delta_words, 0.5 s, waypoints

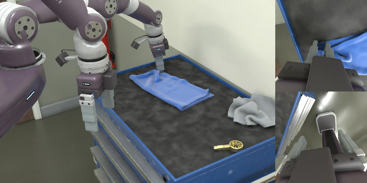R -120 483 754, 0 100 0, -30 0 -95, 94. L 50 680 1407, 11 99 12, 14 11 -98, 23. Camera 708, -3 49 87, 100 6 0

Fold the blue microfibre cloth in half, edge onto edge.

R right 0 L left 5 up 20 away 5 tipnear 2 ccw 6 tipleft 1 open 17
